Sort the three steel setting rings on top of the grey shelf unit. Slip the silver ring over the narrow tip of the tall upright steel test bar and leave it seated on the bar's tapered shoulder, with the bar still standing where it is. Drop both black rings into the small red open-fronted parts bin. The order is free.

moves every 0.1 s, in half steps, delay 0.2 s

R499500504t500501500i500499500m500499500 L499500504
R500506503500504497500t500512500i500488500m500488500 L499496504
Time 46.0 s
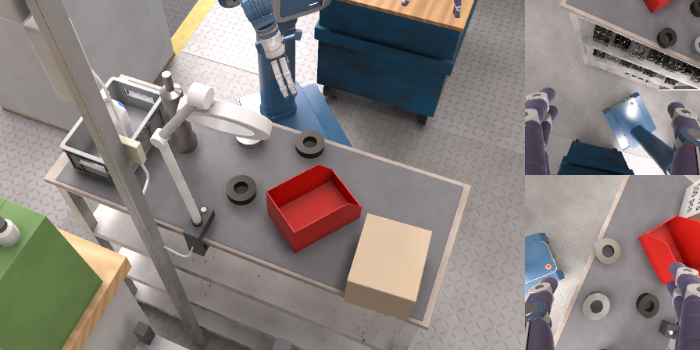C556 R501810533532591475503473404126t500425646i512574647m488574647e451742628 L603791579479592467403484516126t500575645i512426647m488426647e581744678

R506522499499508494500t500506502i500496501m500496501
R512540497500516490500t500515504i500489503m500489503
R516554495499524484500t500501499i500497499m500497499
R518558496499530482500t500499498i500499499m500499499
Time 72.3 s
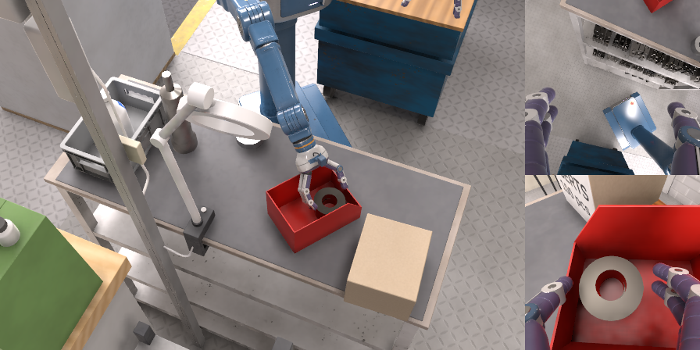C556 R526855465538572443417499444094t500444646i512555647m488555647e476790578 L603791579479592467403484515126t500575645i512426647m488426647e581744678

hold
R492512531
R492490531
R490462533
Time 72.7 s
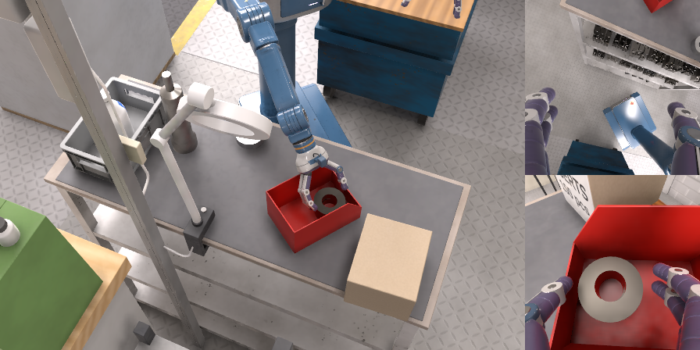C556 R526855465538572443417499444094t500444646i512555647m488555647e476791578 L603791579479592467403484515126t500575645i512426647m488426647e581744678

R489442534
R487430530504502498500
R482428527497504490500
R477438530493506482500
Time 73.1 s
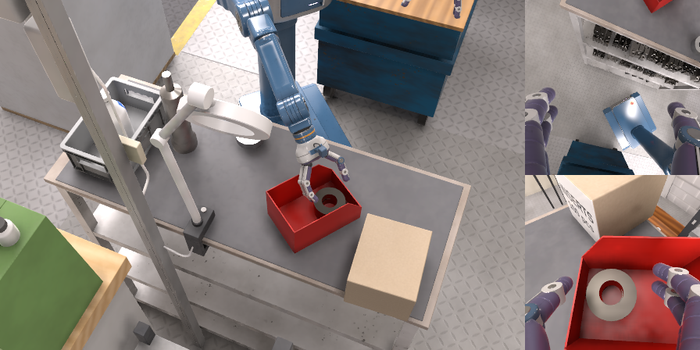C556 R526843465539572442417499444094t500444646i512555646m488555647e476786580 L604791579479592467403484515126t500575645i512426647m488426647e581744678

R470450537490508480500
R465454544490512477500
R456462555491518476500
R449468564492526474500
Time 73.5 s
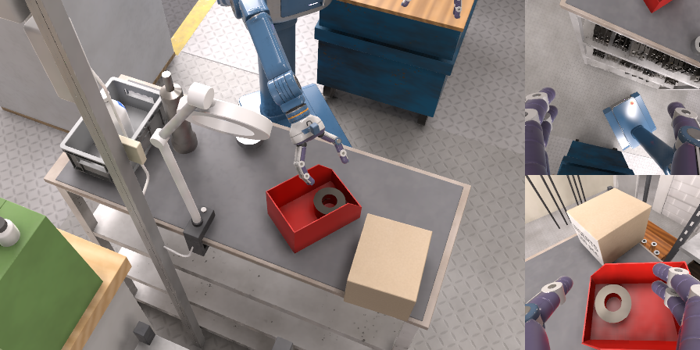C556 R523821466544562434415504448094t500444646i512555646m488555647e471772587 L604791579479592467403484515126t500575645i512426647m488426647e581744678

R443480572495532476500
R440500577502534481500
R436520582505536486500
R436534582507538490500
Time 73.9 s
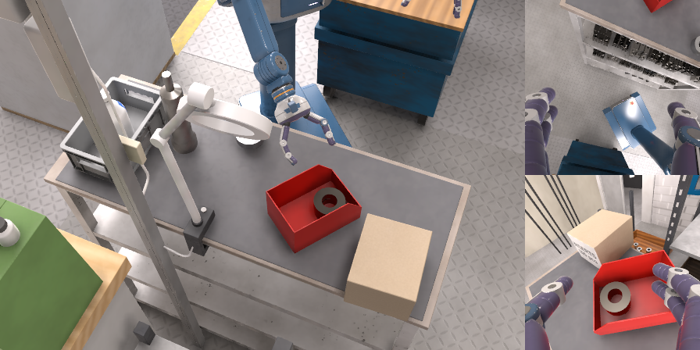C556 R513815478541551424409517463094t500444646i512555646m488555647e462757600 L603791579479592467403484515126t500575645i512426647m488426647e581744678

R439548582512536494500
R438558586517536500500
R440562587521534506500
R440566593524534508500
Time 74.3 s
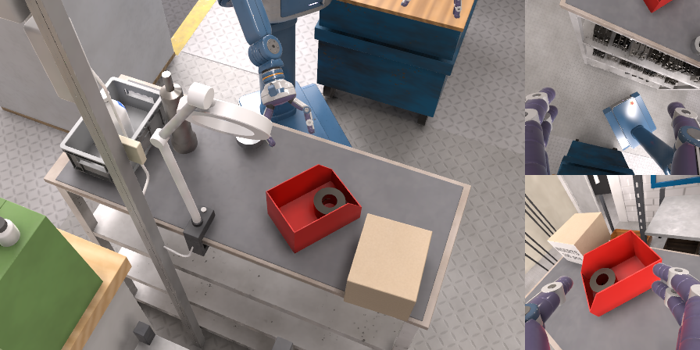C556 R500819493524552418404527489094t500444646i512555646m488555647e457749612 L603791579479592467403484515126t500575645i512426647m488426647e581744678

R444566595526532509500
R446562595527532510500
R450558593526530512500
R453554592526528515500
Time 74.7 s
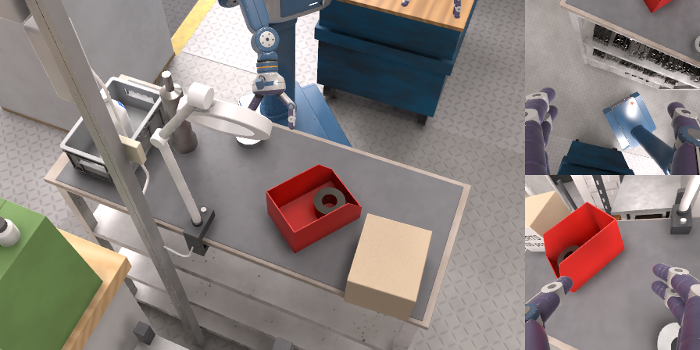C556 R487831510503566425404522515094t500444646i512555646m488555647e458745621 L603791579479592467403484515126t500575645i512426647m488426647e581744678

R457548588525526514500
R462544581523526512500
R472538561520520510500
R484524535512512507500
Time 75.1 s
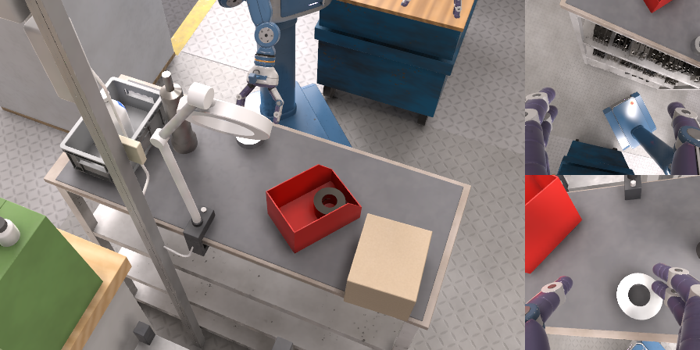C556 R477843529483577439408509537094t500444646i512555646m488555647e465743628 L604791579479592467403484515126t500575645i512426647m488426647e581744678

R492512514
R496504505
hold
hold
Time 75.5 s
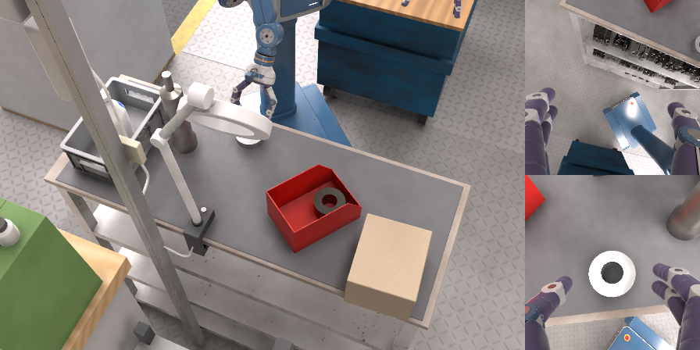C556 R473849538473582449412500547094t500444646i512555646m488555647e470744629 L604791579479592467403484515126t500575645i512426647m488426647e581744678

R498510499t500493499i500507500m500507499
R496528495
R494550488t500495500
R490564483500500500500m500502500
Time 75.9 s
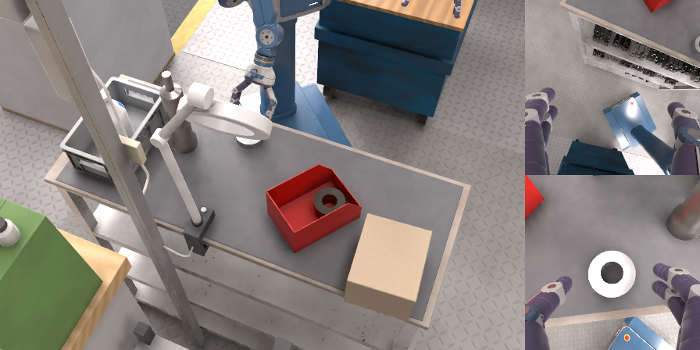C556 R473850538473582449412500547097t500442646i512556647m488556647e470744628 L603791579479592467403484515126t500575645i512426647m488426647e581744678

R489566484
R490558487500500500500
R492542494
R494530498
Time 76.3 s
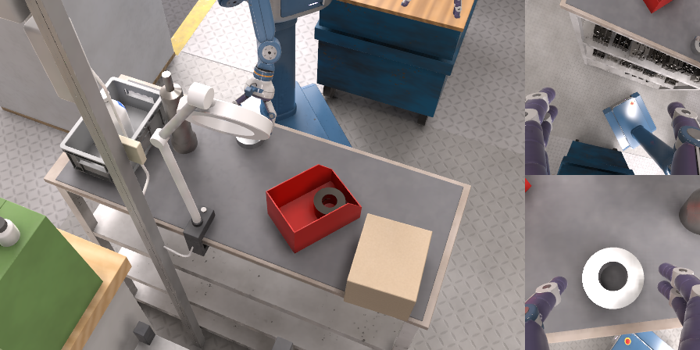C556 R472862535473582450412500547107t500437646i512561647m488562646e470749616 L604791579479592467403484515126t500575645i512426647m488426647e581744678

R496516502
hold
hold
hold
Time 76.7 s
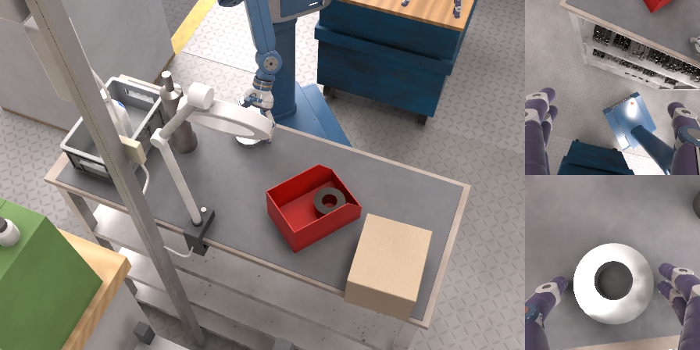C556 R471869533473582450412500547108t500437646i512561647m488562646e469752609 L603791579479592467403484515126t500575645i512426647m488426647e581744678

Rt500513500i500488500m500488500
hold
Rt500511500i500488500m500488500
Ri500488500m500488500
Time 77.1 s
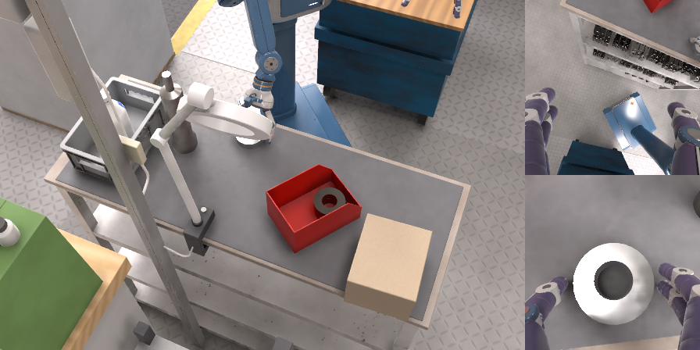C556 R471869533473582450412500547102t500440646i512559647m488559647e469752609 L603791579479592467403484515126t500575645i512426647m488426647e581744678

Rt500491500i500501500m500488500
Rt500499500i500496500m500496500
Rt500515500i500488500m500490500
Rt500529498i500477498m500480498
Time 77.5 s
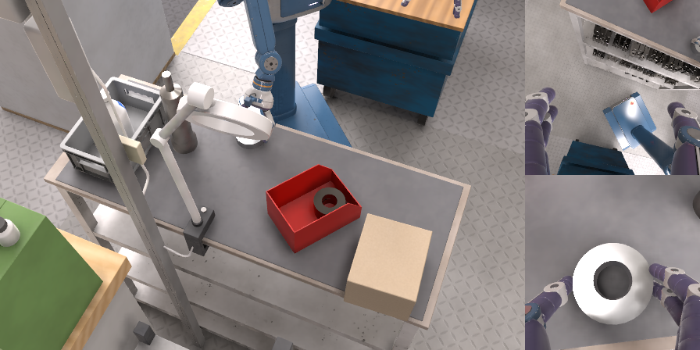C556 R471869533473582450412500547085t500446646i512549647m488547647e469752609 L603791579479592467403484515126t500575645i512426647m488426647e581744678

Rt500530498i500476498m500476498
Rt500533495i500470496m500470495
hold
hold
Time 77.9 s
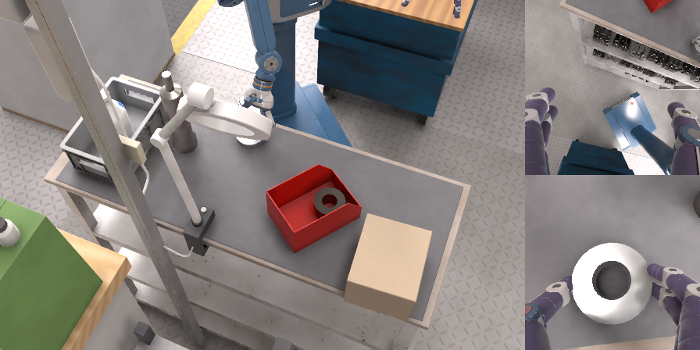C556 R471869533473582450412500547081t500448646i512547647m488546647e469752609 L604791579479592467403484515126t500575645i512426647m488426647e581744678

hold
R498482503
R497462500500502500500
R494434498497508500500
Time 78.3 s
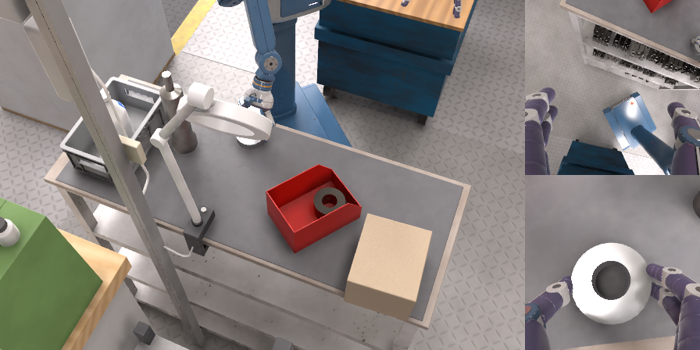C556 R471869533473582450412500547081t500448646i512546647m488545646e469752609 L603791579479592467403484515126t500575645i512426647m488426647e581744678

R493414502497512500500
R495416504497512500500
R496438505500510500500
R496468502
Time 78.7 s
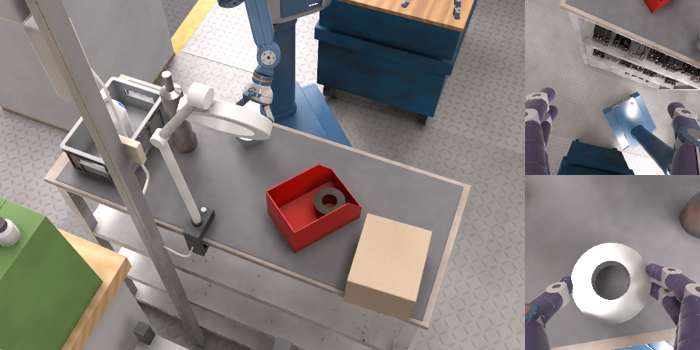C556 R470859531470582451414500551081t500448645i512546647m488545646e467748616 L603791578479592467403484515126t500575645i512426647m488426647e581744678

R497486500
hold
R498492506
R498486509497502500500
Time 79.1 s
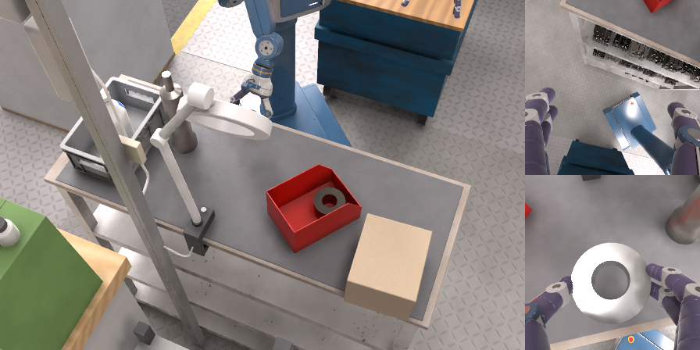C556 R470852531468582453416499555081t500448645i512546647m488545646e466746619 L603791579479592467403484515126t500575645i512426647m488426647e581744678

R497470508499506502500
R495450504499510502500
R491422498499520502500
R490396497499528502500
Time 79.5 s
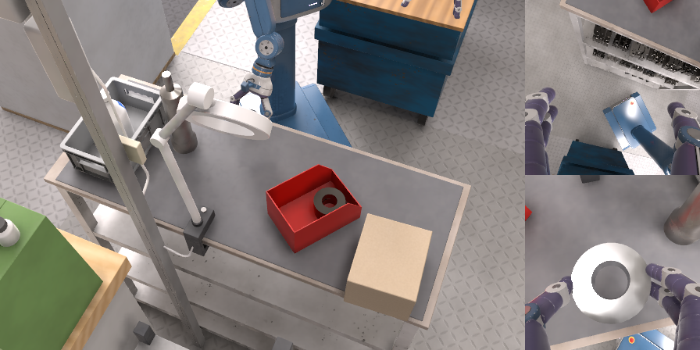C556 R470851531468582453417499556081t500448645i512546647m488545646e466746620 L603791579479592467403484515126t500575645i512426647m488426647e581744678

R487380500499532502500
R484378501499534502500
R480378500498534503500
R476378499499534504500
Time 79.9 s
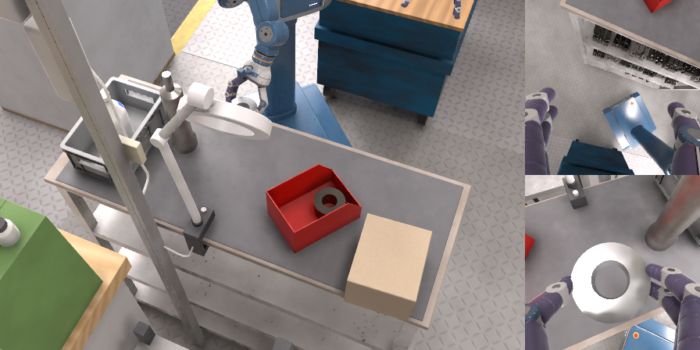C556 R468835530460582458427499568080t500448645i512546647m488544646e465744626 L603791579479592467403484515126t500575645i512426647m488426647e581744678

R470380500499534502500
R464380498499534502500
R457384500499534502500t500534496i500473496m500473496
R448390503497532500500
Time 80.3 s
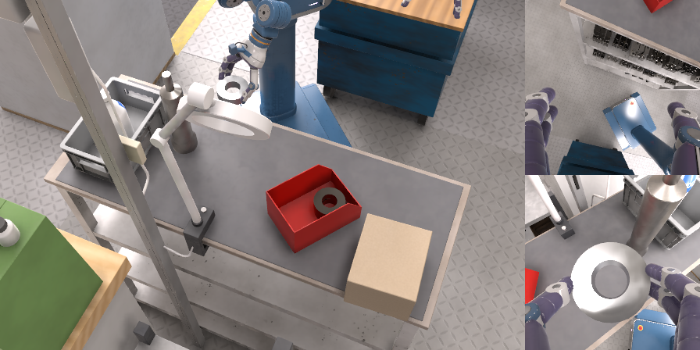C556 R462808529449581471448498585080t500448645i512546647m488544646e462743626 L603791579479592467403484515126t500575645i512426647m488426647e581744678

R435396504496530502500
R421410506496528502500
R404434508499528502500
R393466510500526500500
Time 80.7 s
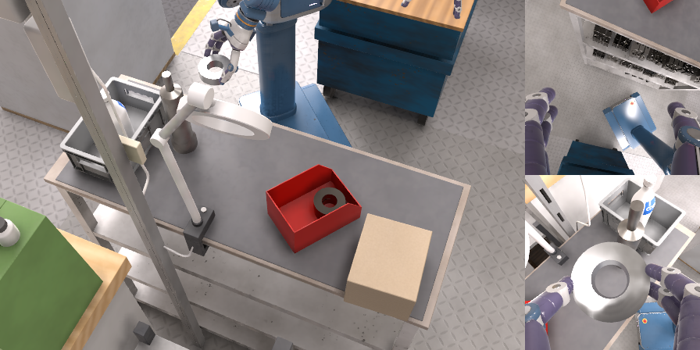C556 R452786528445581483468499595080t500448646i512546647m488544646e456745620 L604791579479592467403484515126t500575645i512426647m488426647e581744678

R392500511497522500500
R402524511497518500500
R426528512499514502500
R452520511499510502500
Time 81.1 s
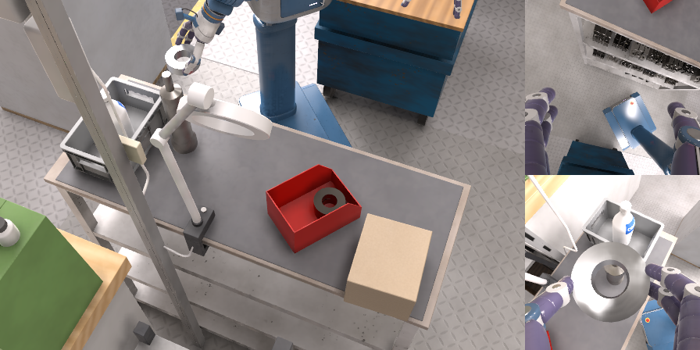C556 R431779528443582492486499599080t500448646i512546647m488544646e444747616 L603791579479592467403484515126t500575645i512426647m488426647e581744678

R478508509
R496498509
hold
hold
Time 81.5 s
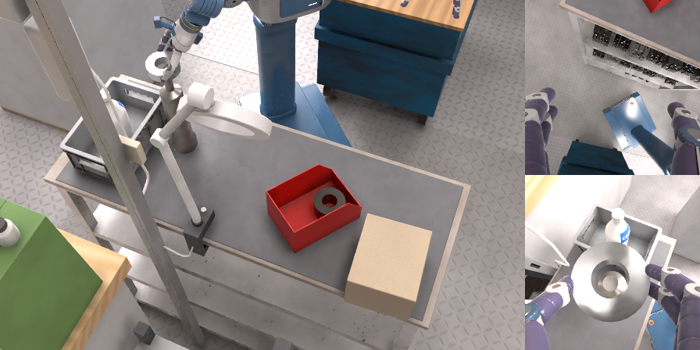C556 R419785529443582496493500600080t500448646i512546647m488544646e435749615 L603791579479592467403484515126t500575645i512426647m488426647e581744678

hold
R498494509
hold
R499492512
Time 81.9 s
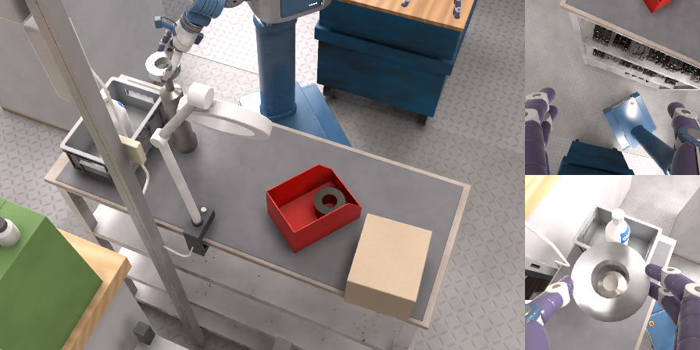C556 R420785529443582496493500600080t500448646i512546647m488544646e435749615 L603791579479592467403484515126t500575645i512426647m488426647e581744678

R500492513
hold
hold
hold
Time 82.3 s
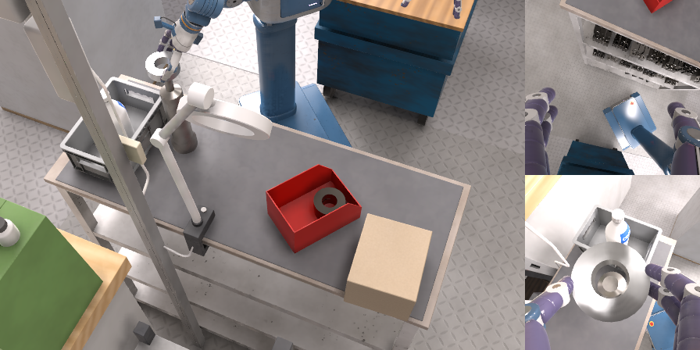C556 R420785529443582496493500600080t500448646i512546647m488544646e435749615 L603791579479592467403484515126t500575645i512426647m488426647e581744678

R501510508
R501530508
R500548507
R500556507
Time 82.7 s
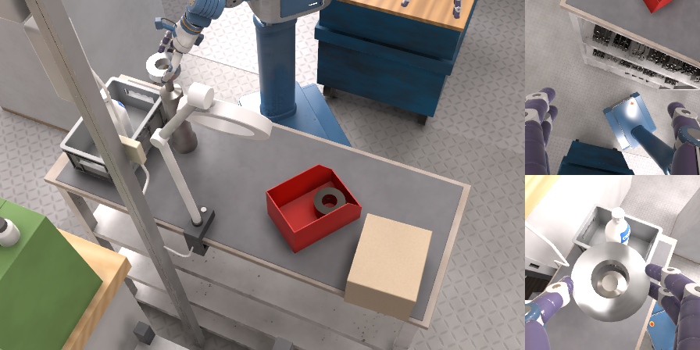C556 R420786529443582496493500600080t500448646i512546647m488544646e435749616 L603791579479592467403484515126t500575645i512426647m488426647e581744678

R500556507
R501552508
R501538508
R501522508
